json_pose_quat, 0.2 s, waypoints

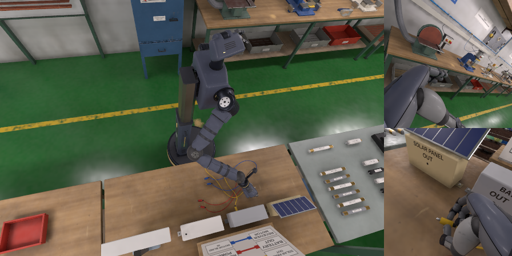R 214 -643 17, 41 13 -90, 31 -95 0, 1, tips 18 34 105, 19 57 107, 6 44 71, -10 40 63, -21 40 57. L 477 448 362, 96 -6 -29, -8 -99 -8, 96, tips 15 12 123, 21 -106 124, 4 -106 125, -13 -107 122, -28 -104 102. Base. Camera -349 -774 1310, 19 45 -87, 97 -24 8
{"right": {"position": [0.214, -0.643, 0.017], "rotation": [0.035, -0.964, -0.151, -0.216], "gripper": 0.001, "thumb": [0.018, 0.034, 0.105], "index": [0.019, 0.057, 0.107], "middle": [0.006, 0.044, 0.071], "ring": [-0.010, 0.040, 0.063], "little": [-0.021, 0.040, 0.057]}, "left": {"position": [0.477, 0.448, 0.362], "rotation": [0.008, -0.800, 0.058, -0.597], "gripper": 0.096, "thumb": [0.015, 0.012, 0.123], "index": [0.021, -0.106, 0.124], "middle": [0.004, -0.106, 0.125], "ring": [-0.013, -0.107, 0.122], "little": [-0.028, -0.104, 0.102]}, "base": [0.000, 0.000, 0.000]}

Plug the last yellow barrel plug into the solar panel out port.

{"right": {"position": [0.213, -0.642, 0.039], "rotation": [0.035, -0.964, -0.152, -0.216], "thumb": [0.018, 0.036, 0.105], "index": [0.018, 0.055, 0.106], "middle": [0.006, 0.044, 0.068], "ring": [-0.010, 0.040, 0.060], "little": [-0.021, 0.040, 0.055]}}
